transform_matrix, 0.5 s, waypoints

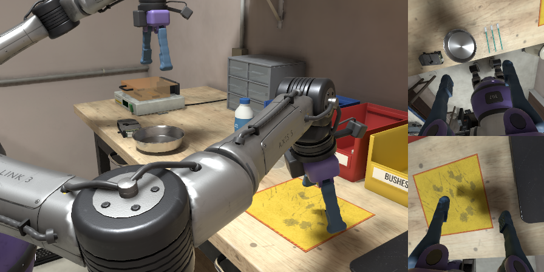R 605 -430 63, 38 6 -92, -41 -88 -22, 100. L 513 33 253, 0 0 -100, 0 -100 0, 100. Camera 133 -799 391, 50 80 -34, 85 -53 -1
right matrix: 0.830 -0.412 0.377 0.605 -0.464 -0.884 0.057 -0.430 0.309 -0.222 -0.925 0.063; gripper: 0.100
left matrix: 1.000 0.001 0.000 0.513 0.001 -1.000 0.000 0.033 0.000 0.000 -1.000 0.253; gripper: 0.100

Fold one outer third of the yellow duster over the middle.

right matrix: 0.742 -0.671 0.013 0.563 -0.671 -0.742 0.001 -0.434 0.009 -0.010 -1.000 0.072
left matrix: 1.000 0.001 0.000 0.513 0.001 -1.000 -0.001 0.033 0.000 0.001 -1.000 0.253
